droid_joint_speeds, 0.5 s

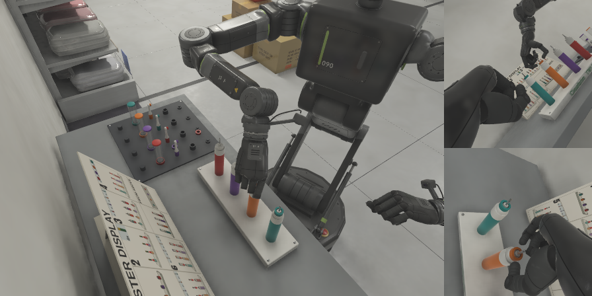R joints 86 30 -89 103 57 -64 49, 507 -21 148, -1 -1 -100, 86 50 -2, 18, tips 17 24 106, 17 70 108, 6 44 74, -10 41 65, -21 39 59. L joints 14 82 -51 111 29 39 19, 388 250 118, 55 -57 -61, -25 58 -77, 0, tips 35 -65 102, 21 -42 64, 6 -40 64, -10 -38 59, -22 -37 55. Torso joints 277. Base. Camera 916 159 741, -57 -40 -72, -59 80 2

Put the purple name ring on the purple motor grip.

[0.16, 0.03, 0.12, 0.04, 0.20, -0.16, -0.06, 0.80, -0.001, -0.004, -0.001, -0.001, 0.004, 0.000, 0.000, 0.000, 0.000, 0.000, -0.003, 0.002, 0.000, 0.000, 0.000, 0.00, 0.00, 0.00, 0.00, 0.00, 0.00, 0.00, 1.00, 0.000, 0.000, 0.000, 0.000, 0.000, 0.000, 0.000, 0.000, 0.000, 0.000, 0.000, 0.000, 0.000, 0.000, 0.000, -0.001, 0.000, 0.000, 0.000]
